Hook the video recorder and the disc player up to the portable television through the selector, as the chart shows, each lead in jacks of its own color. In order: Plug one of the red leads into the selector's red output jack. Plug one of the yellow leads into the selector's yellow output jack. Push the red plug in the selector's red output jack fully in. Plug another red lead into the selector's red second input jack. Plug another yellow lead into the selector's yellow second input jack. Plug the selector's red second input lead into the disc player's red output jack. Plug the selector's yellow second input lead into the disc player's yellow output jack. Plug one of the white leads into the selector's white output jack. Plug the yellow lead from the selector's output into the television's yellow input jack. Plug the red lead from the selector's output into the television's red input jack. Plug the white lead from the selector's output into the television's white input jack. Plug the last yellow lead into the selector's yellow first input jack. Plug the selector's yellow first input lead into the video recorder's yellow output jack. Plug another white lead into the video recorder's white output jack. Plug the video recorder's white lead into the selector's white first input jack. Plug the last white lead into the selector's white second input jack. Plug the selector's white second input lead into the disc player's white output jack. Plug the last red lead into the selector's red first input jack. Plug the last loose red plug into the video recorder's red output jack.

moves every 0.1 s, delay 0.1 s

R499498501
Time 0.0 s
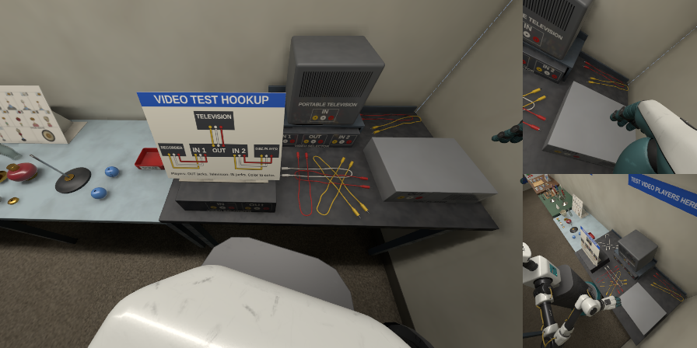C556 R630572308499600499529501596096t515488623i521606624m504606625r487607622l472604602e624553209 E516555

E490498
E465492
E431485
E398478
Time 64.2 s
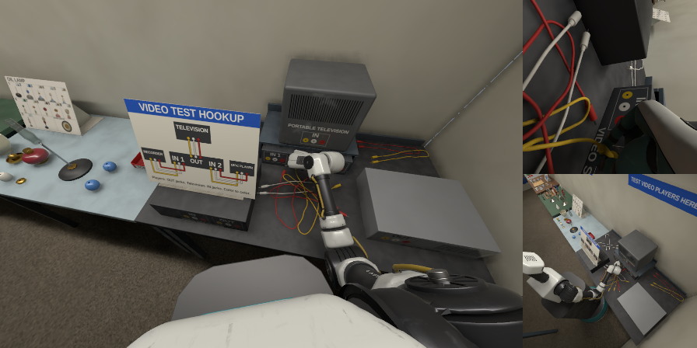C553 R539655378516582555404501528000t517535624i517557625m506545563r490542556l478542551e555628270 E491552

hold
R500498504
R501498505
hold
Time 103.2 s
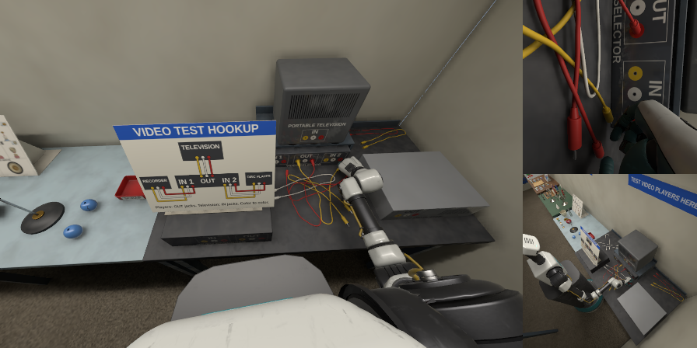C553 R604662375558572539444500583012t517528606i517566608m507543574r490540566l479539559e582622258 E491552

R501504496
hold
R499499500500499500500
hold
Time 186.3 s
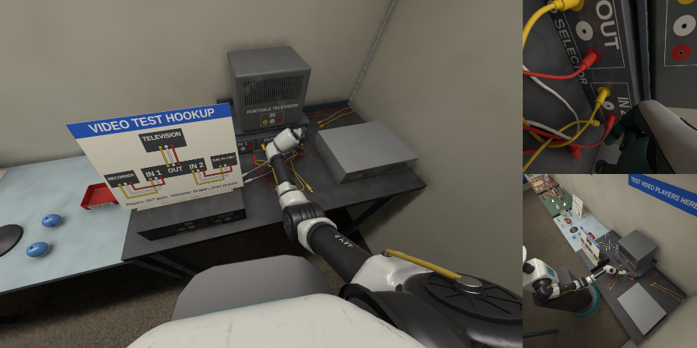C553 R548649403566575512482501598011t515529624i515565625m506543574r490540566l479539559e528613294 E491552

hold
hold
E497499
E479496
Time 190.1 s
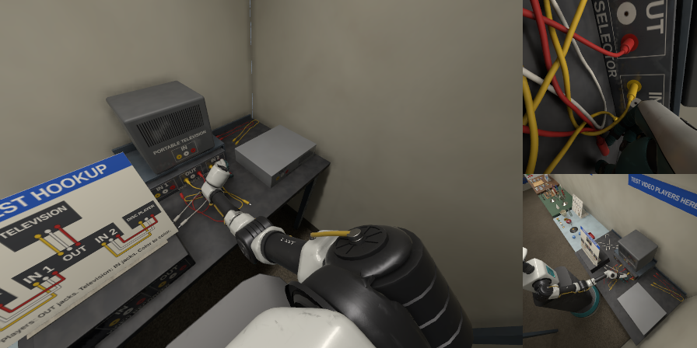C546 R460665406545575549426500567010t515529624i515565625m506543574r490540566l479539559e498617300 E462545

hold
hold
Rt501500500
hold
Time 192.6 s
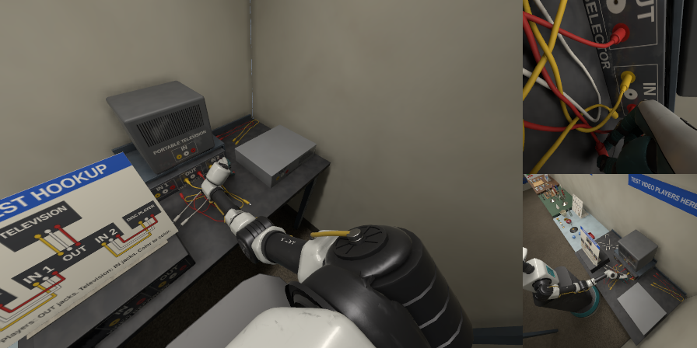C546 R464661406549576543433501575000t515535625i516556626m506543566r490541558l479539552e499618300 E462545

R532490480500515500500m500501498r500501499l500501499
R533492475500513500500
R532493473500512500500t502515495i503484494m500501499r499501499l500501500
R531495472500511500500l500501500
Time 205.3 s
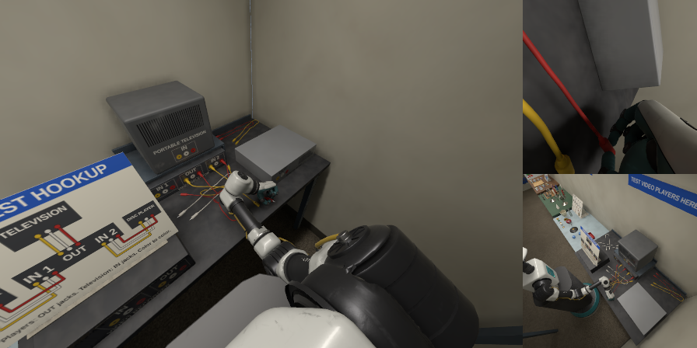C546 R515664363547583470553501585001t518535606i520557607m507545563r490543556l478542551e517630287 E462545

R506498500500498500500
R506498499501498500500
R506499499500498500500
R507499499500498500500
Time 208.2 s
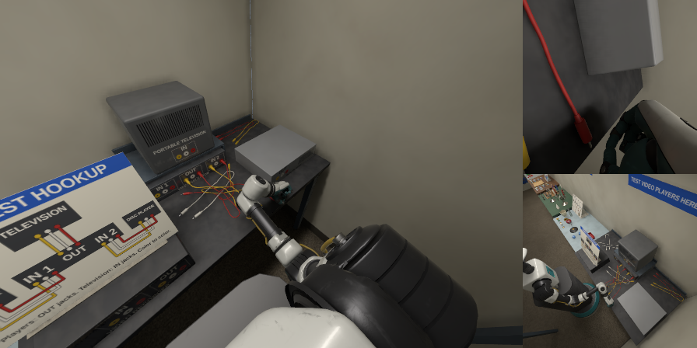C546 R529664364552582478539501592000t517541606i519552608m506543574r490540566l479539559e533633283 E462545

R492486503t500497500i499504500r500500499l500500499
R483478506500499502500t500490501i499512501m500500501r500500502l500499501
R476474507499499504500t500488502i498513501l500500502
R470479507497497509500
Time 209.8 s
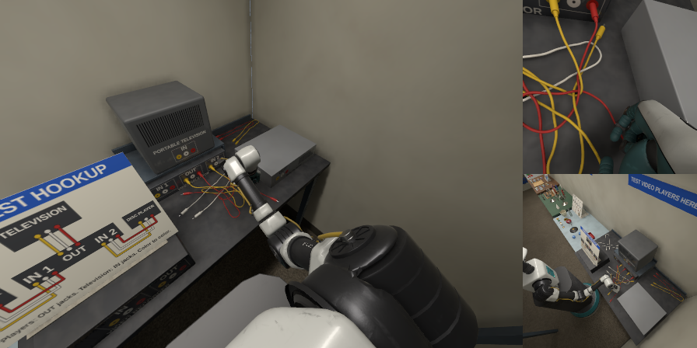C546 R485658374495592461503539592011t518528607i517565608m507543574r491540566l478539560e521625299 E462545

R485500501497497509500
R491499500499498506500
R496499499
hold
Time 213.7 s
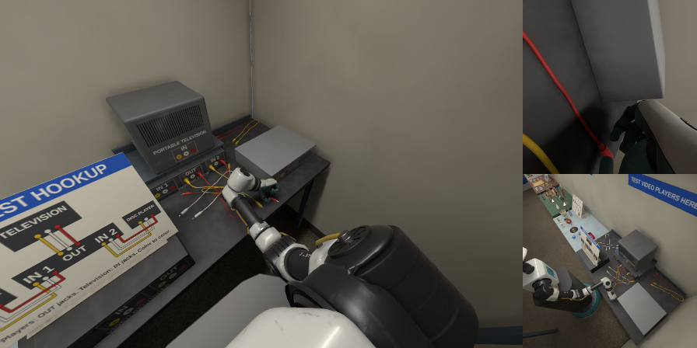C546 R515666368545584470554501584011t518528607i517565608m507543574r491540566l478539560e517629291 E462545

R499505499
R500502499
hold
hold
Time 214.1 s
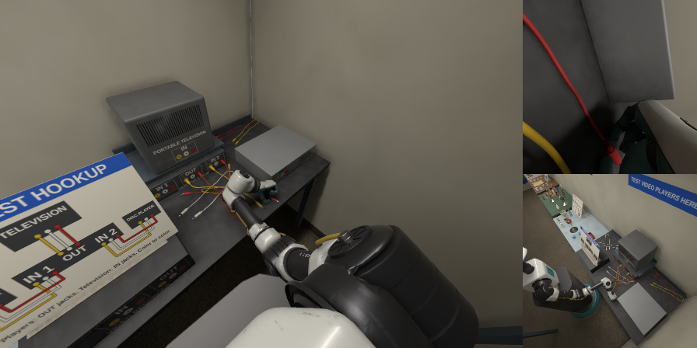C546 R515668369545584471554501584011t517528606i517565608m507543574r491540566l478539560e517629291 E462545

Rt500505500i501495500
hold
Ri501495500
Rt500502500i500495500
Ri500495500
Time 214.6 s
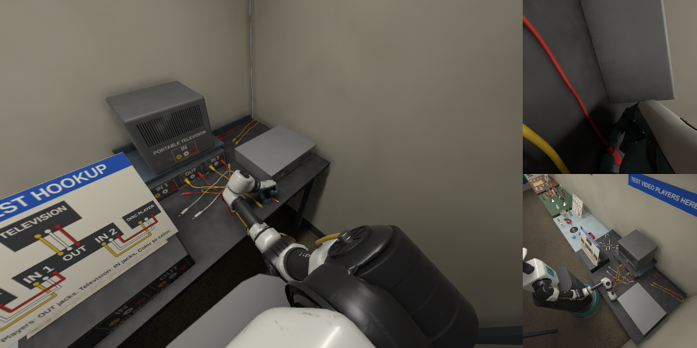C546 R515668369545584471554500584005t517533606i518561608m507543574r491540566l478539560e517629291 E462545

Rt500502500i500495500
Rt500503500i500495500
Rt500500499i500498499
Rt501505496i501494496m500500498r500500498l501500498
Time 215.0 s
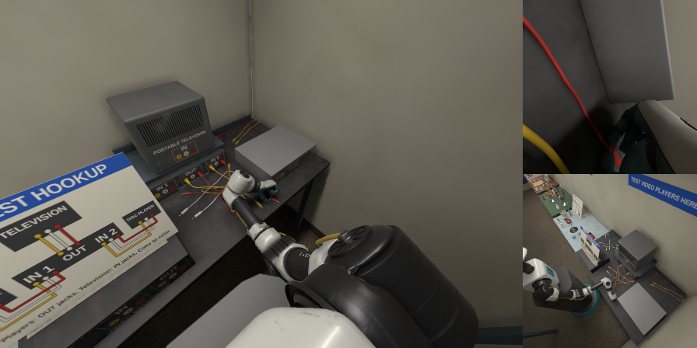C546 R515668369545584471554500584002t517534607i518557608m507543574r491540566l478539560e517629291 E462545

Rt502510494i502490494m500500497r500500497
Rt502512494i502490494m500500497l501500497
Rt501513494i502488494m500500497r500500497
R502499498500498500500m500500497r499500497l500500498
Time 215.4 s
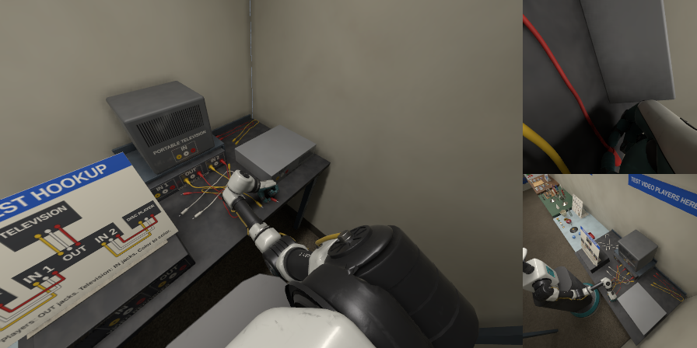C546 R515668369545584471554500584002t517534606i519557607m507544571r491540563l479540557e517629291 E462545

R505500498500496500500t502513493m500500497l500500498
R509500498500495500500t502511494m500500497r500500497l500500498
R512500499499494500500i498493497m500500497l500501498
R514500499499492500500t502509496m500500497r500501497l500501498
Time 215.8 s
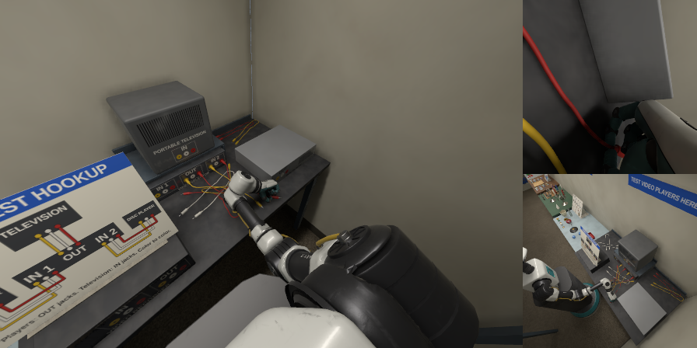C546 R516668369546585473550500587000t517539604i523551605m507544568r490540560l479540555e519630290 E462545

R515499499499491500500t502510495m500500497l500501498
R515498498500492499500i499491496m500501498l500501498
R515498498500492499500i499491495m500501498r500501499
R513498498500493500500
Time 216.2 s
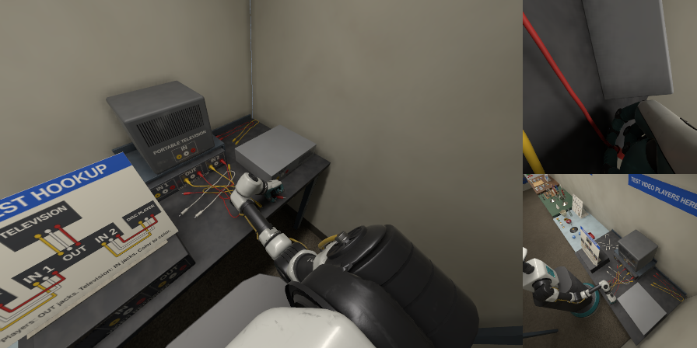C546 R522668369549584478540501592000t517539605i521552606m507544564r490541557l478541552e526632286 E462545

R512499499500493500500
R509499499500495500500i501490495r499501499
R508499499500496499500
hold
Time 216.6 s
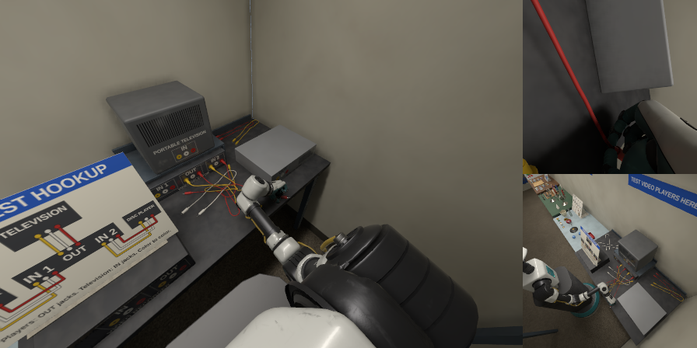C546 R526668369551584482532501595000t517539605i520552606m507545563r490542557l478541551e532633284 E462545

R503499498
hold
hold
R501499499
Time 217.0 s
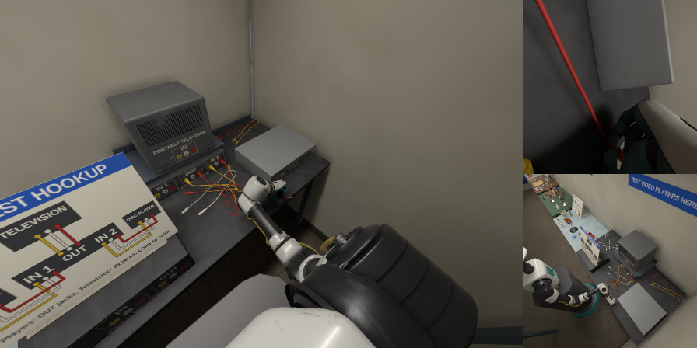C546 R527668369552584483530501595000t517538605i520552606m507545563r489542556l478542551e533633284 E462545

hold
hold
hold
hold
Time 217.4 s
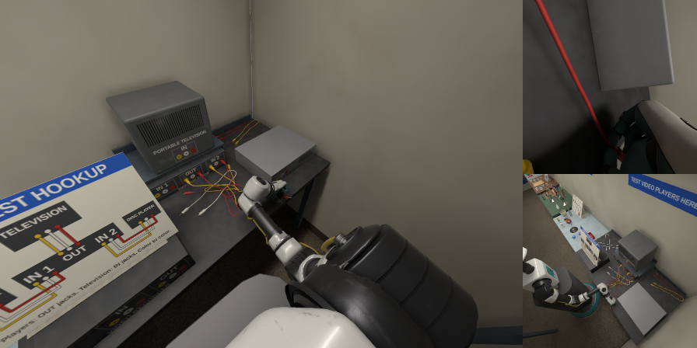C546 R527668370552584483530501595000t517538605i520552606m507545563r489542556l478542551e533633284 E462545

R503499499
R505499500500499500500
R507499502500498500500
R509499504500497501500
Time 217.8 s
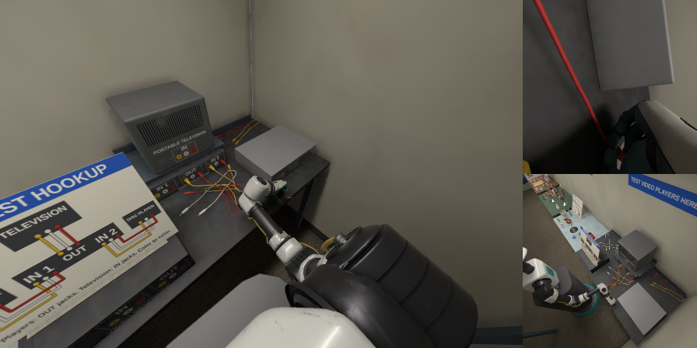C546 R527668370552584483530501595000t517538605i520552606m507545563r489542556l478542551e533633284 E462545

R512499506500496500500
R513499507500495500500
R513499507500495500500
R513499507500496500500
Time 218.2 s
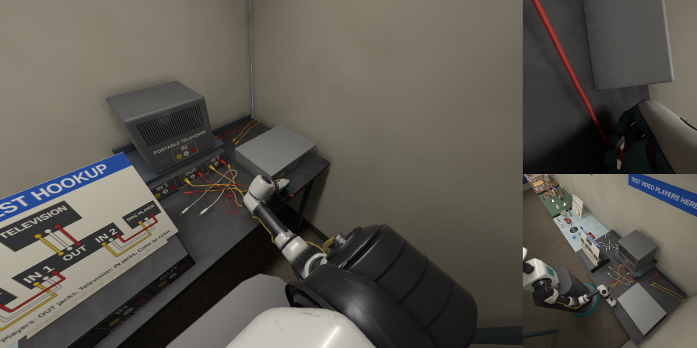C546 R531668373552584486525501597000t517538605i520552606m507545563r489542556l478542551e538632285 E462545

R513499506500496500500
R511499506500496500500
R509499504500497500500
R507499503500498500500
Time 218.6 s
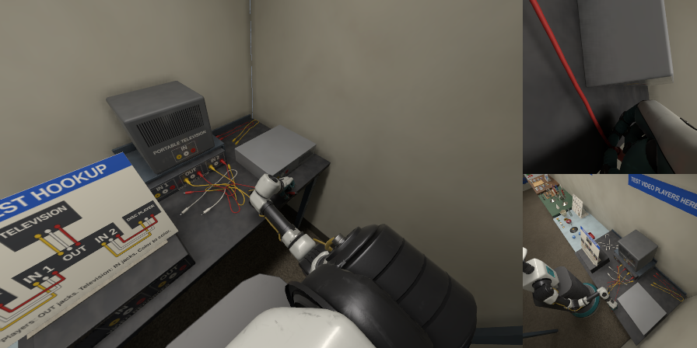C546 R535668376552585489519501598000t517538605i520552606m507545563r489542556l478542551e543631286 E462545

R505499501500498500500
R503499500
hold
hold
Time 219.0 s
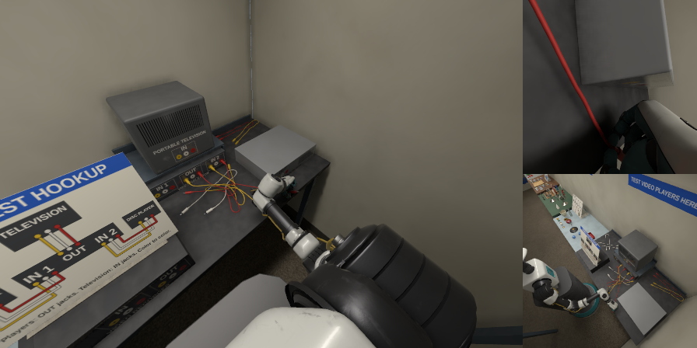C546 R537668377552585491516501599000t517538605i520552606m507545563r489542556l478542551e545631286 E462545

hold
hold
hold
hold
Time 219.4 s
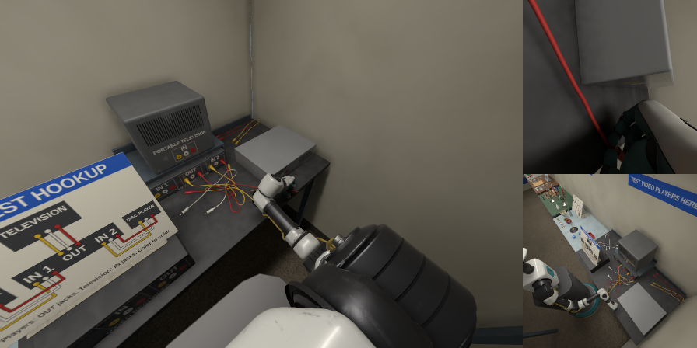C546 R537668377552585491516501599000t517538605i520552606m507545563r489542556l478542551e546631286 E462545

R502499500
R504499502500499500500
R507499504500497500500
R509499507500496499500
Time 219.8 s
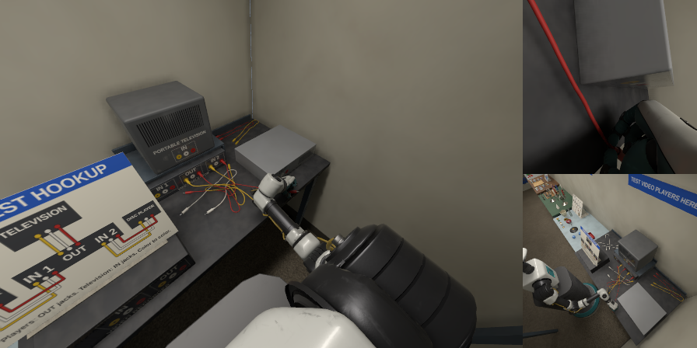C546 R537668377552585491516501599000t517538605i520552606m507545563r489542556l478542551e546631287 E462545

R511499508501495499500
R512498509501494500500
R512499509500494500500
R511499509500495500500
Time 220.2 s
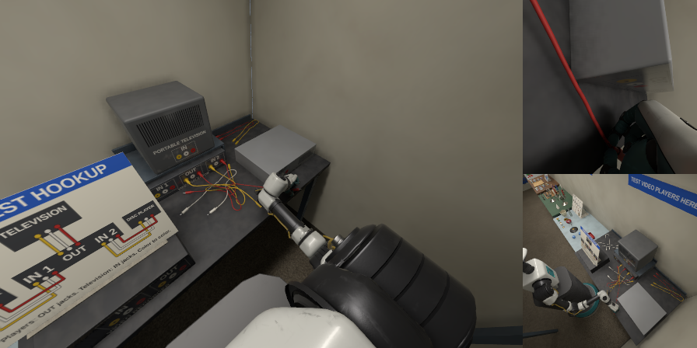C546 R541668381553585495509500600000t517538605i520552606m507545563r489542556l478542551e551629288 E462545

R509498507500496499500
R507499505500497499500
R505499503500498500500
hold
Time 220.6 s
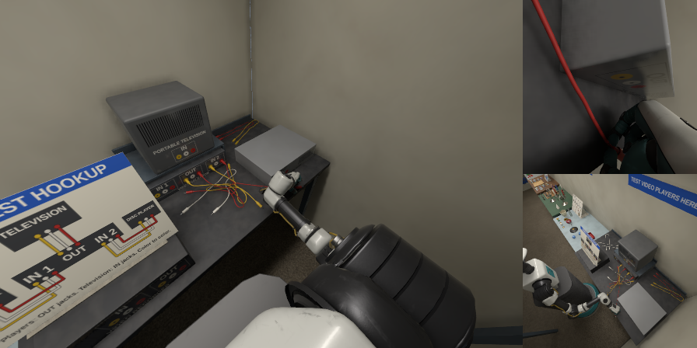C546 R544668384554584498503500600000t517538605i520552606m507545563r489542556l478542551e555628289 E462545

R502499500500499500500
hold
R502499499
hold
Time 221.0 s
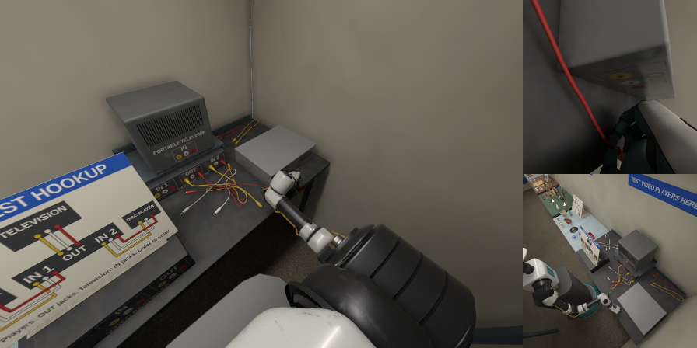C546 R545668385553585499502500600000t517538605i520552606m507545563r489542556l478542551e556627289 E462545

hold
hold
hold
R503499500500499499500
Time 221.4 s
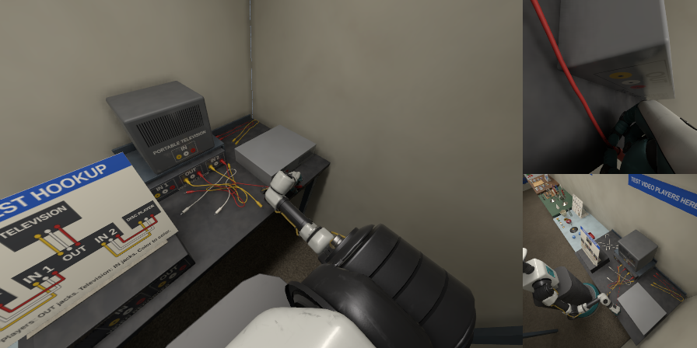C546 R545668385553585499502500600000t517538605i520552606m507545563r489542556l478542551e556627289 E462545

R505499502500498499500
R508499505500496499500
R509499507500494500500
R511499508500493500500
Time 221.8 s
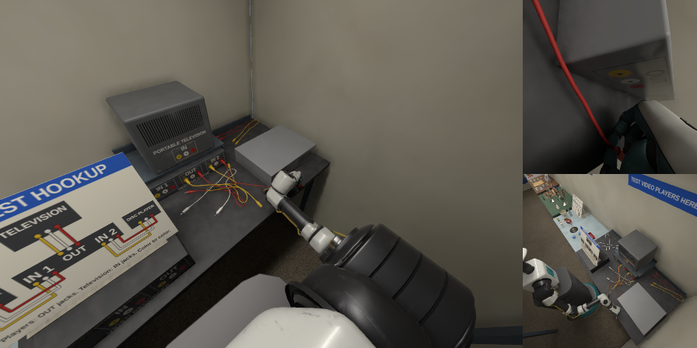C546 R546668386554584500499500600000t517538605i520552606m507545563r489542556l478542551e558627290 E462545

R512499509500493500500
R511499508500493500500
R510499507500494500500
R508499506500495499500
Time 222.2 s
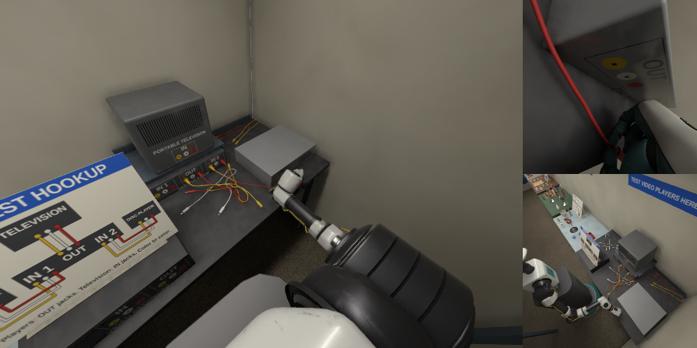C546 R550668390553584505489500599000t517538605i520552606m507545563r489542556l478542551e563624291 E462545

R507499504500497499500
R505499502
R503499501500499500500
R502499500
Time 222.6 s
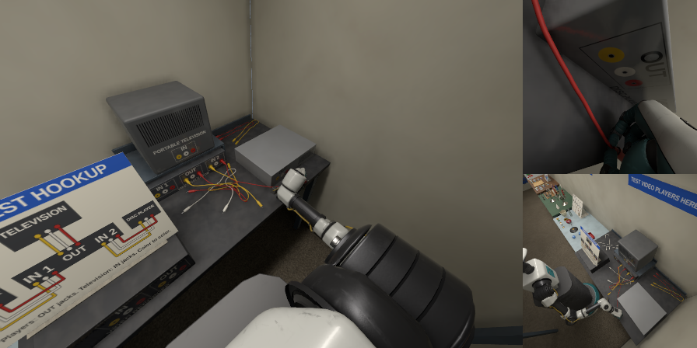C546 R552668392554584508484500599000t517538605i520552606m507545563r489542556l478542551e566622291 E462545

hold
hold
hold
hold
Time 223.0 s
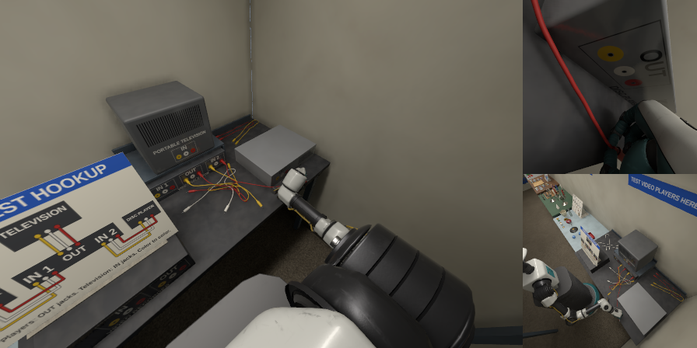C546 R552668392553584509484500599000t517538605i520552606m507545563r489542556l478542551e566622291 E462545

hold
hold
hold
hold
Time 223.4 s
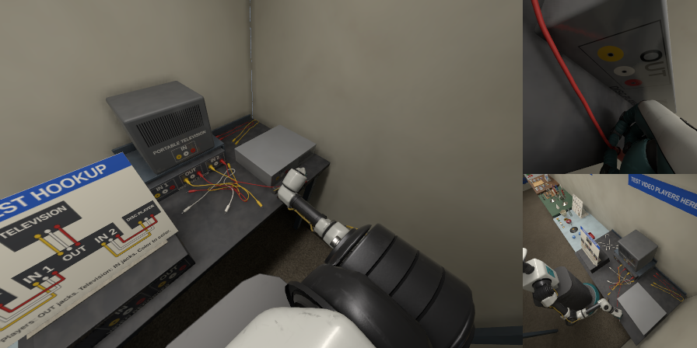C546 R552668392553584509484500599000t517538605i520552606m507545563r489542556l478542551e566622291 E462545

hold
hold
hold
hold
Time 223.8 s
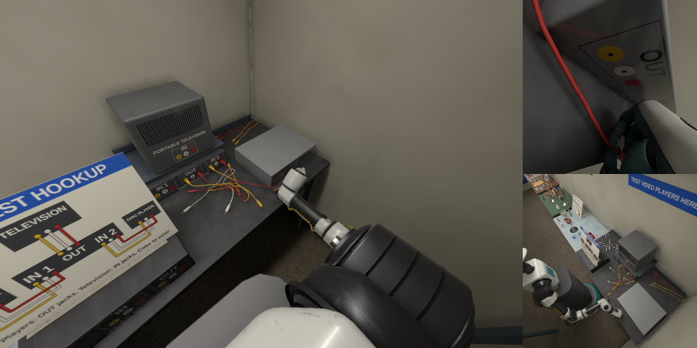C546 R552668392553584509484500599000t517538605i520552606m507545563r489542556l478542551e566622291 E462545

hold
hold
hold
hold
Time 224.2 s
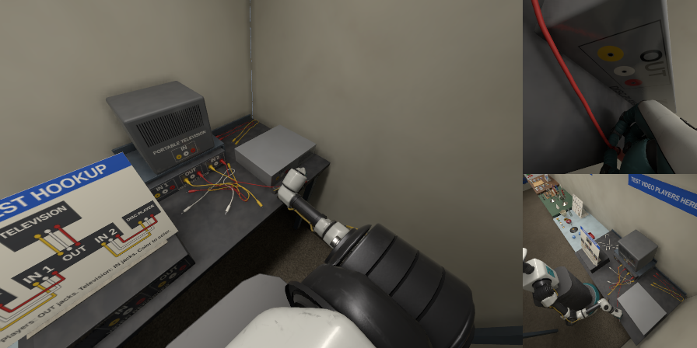C546 R552668392553584509484500599000t517538605i520552606m507545563r489542556l478542551e566622291 E462545

hold
hold
hold
hold
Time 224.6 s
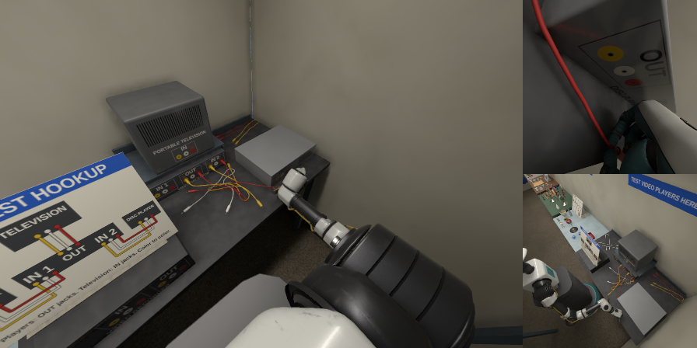C546 R552668392553584509484500599000t517538605i520552606m507545563r489542556l478542551e566622291 E462545

R503499501
R507499504500498500500
R510499507500496500500
R512499508499494500500
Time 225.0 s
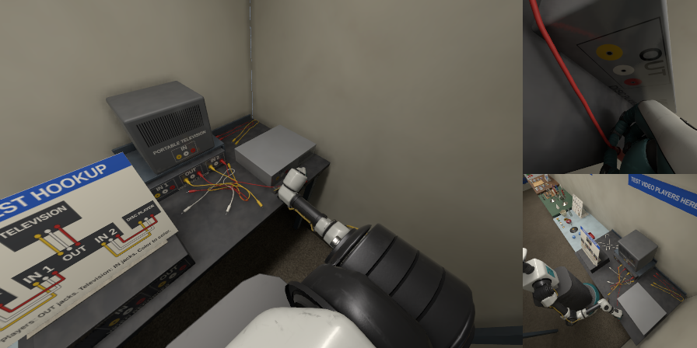C546 R553668393553584509483500599000t517538605i520552606m507545563r489542556l478542551e567622292 E462545

R510499507
R506499504500498500500
hold
hold
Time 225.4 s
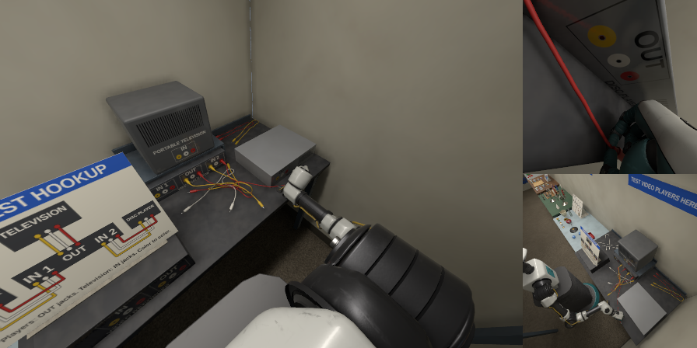C546 R556668395552584511477501597000t517538605i520552606m507545563r489542556l478542551e570619293 E462545

hold
hold
hold
hold
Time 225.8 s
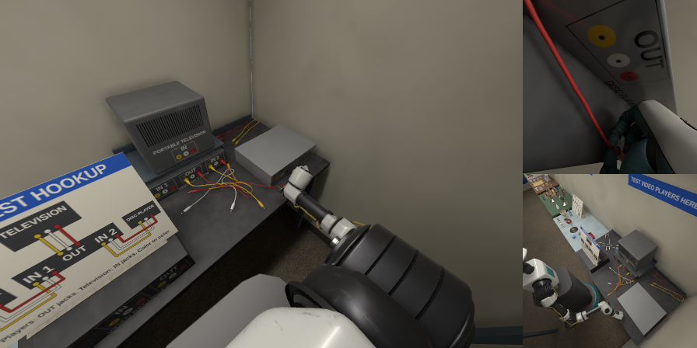C546 R556668395552584512477500597000t517538605i520552606m507545563r489542556l478542551e570619293 E462545

hold
hold
hold
hold
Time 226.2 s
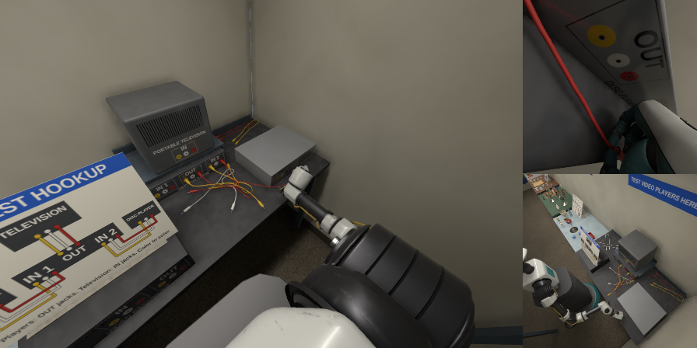C546 R556668395552584512477500597000t517538605i520552606m507545563r489542556l478542551e570619293 E462545

R502498500500496499500
R503497500500492499500
R503495500500488498500
R502493500501485498500
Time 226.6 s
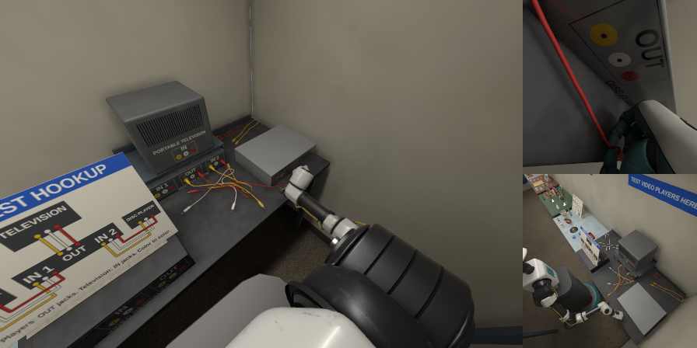C546 R556668396552584515471501596000t517538605i520552606m507545563r489542556l478542551e574617292 E462545

R500493499501482499500
R499492499501480499500
R497491500502480498500
R497489502505481497500
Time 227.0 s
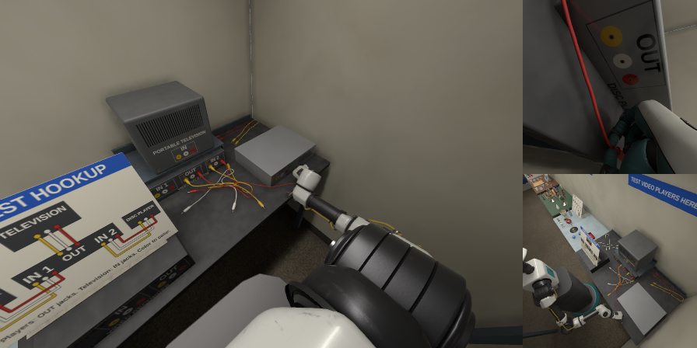C546 R556666396549583527451500587000t517538605i520552606m507545563r489542556l478542551e581612292 E462545

R497487505508482497500
R498486507510483497500
R498487508511483497500
R497489507510483497500
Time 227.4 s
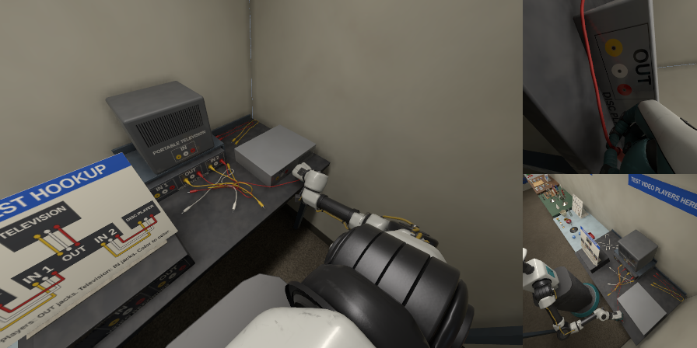C546 R554662398543577546431495573000t517538605i520552606m507545563r489542556l478542551e588605291 E462545

R495492503508482496500
R494496499507481495500
R493500496504481495500
R492503495502480495500
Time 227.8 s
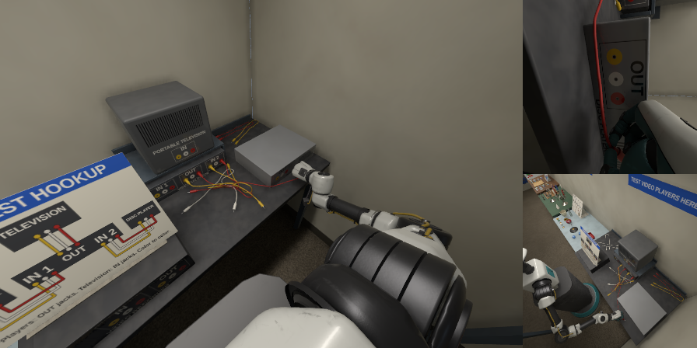C546 R552659401534569564416492554000t517538605i520552606m507545563r489542556l478542551e593600291 E462545

R491504495500480496500
R492504496500480496500
R493504499499480496500
R494503501498480496500
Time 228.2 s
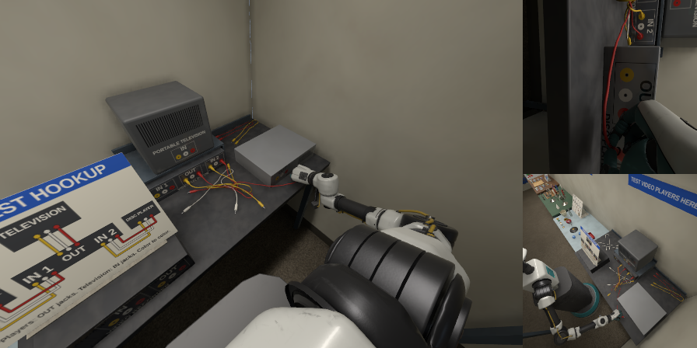C546 R548661399520566572404497529000t517538605i520552606m507545563r489542556l478542551e594598292 E462545

R494502501497481497500
R495501501496482497500
R496501500496482497500
R498501499495482498500
